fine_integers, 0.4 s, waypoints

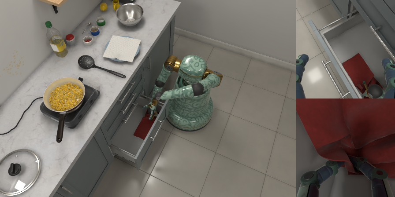R 297 -195 216, -28 21 -94, -16 -97 -17, 0, tips 0 -6 95, 0 5 95. L 534 -170 685, 49 -34 -80, -57 -82 0, 83, tips 0 48 97, 0 -48 97. Camera 1258 266 2193, -47 -27 -84, -45 89 -3
29700,-19502,21581,-29029,2021,4463,0,0,-582,9505,0,454,9491,53447,-17013,68545,26838,-8455,8921,8320,0,4824,9654,0,-4788,9651

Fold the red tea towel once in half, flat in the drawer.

29918,-19498,21364,-29021,2075,4325,0,0,522,8869,0,-1122,8593,53438,-17013,68548,26837,-8454,8919,8320,0,4749,9643,0,-4781,9656
